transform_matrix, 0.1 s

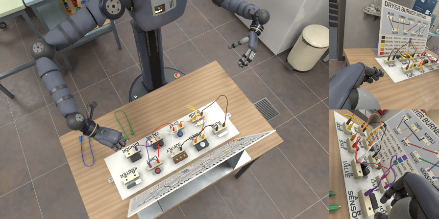R 503 -462 99, 24 9 -97, 66 72 23, 8, tips 15 30 124, 15 63 125, 6 44 75, -10 40 66, -21 39 60. L 399 237 140, -16 -79 -59, -96 25 -9, 96, tips 15 12 123, 21 -106 124, 4 -106 125, -13 -107 122, -28 -104 102. Camera 941 -442 1131, -42 20 -89, 51 86 -4
right matrix: -0.714 0.657 0.241 0.503 0.690 0.718 0.087 -0.462 -0.116 0.228 -0.967 0.099; gripper: 0.008; thumb: 0.015 0.030 0.124; index: 0.015 0.063 0.125; middle: 0.006 0.044 0.075; ring: -0.010 0.040 0.066; little: -0.021 0.039 0.060
left matrix: -0.217 -0.964 -0.156 0.399 -0.554 0.253 -0.793 0.237 0.803 -0.085 -0.589 0.140; gripper: 0.096; thumb: 0.015 0.012 0.123; index: 0.021 -0.106 0.124; middle: 0.004 -0.106 0.125; ring: -0.013 -0.107 0.122; little: -0.028 -0.104 0.102

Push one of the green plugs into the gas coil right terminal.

right matrix: -0.760 0.572 0.307 0.487 0.608 0.793 0.028 -0.452 -0.228 0.208 -0.951 0.092; index: 0.015 0.063 0.126; middle: 0.006 0.044 0.074
left matrix: -0.219 -0.964 -0.154 0.399 -0.554 0.253 -0.793 0.237 0.803 -0.088 -0.589 0.140
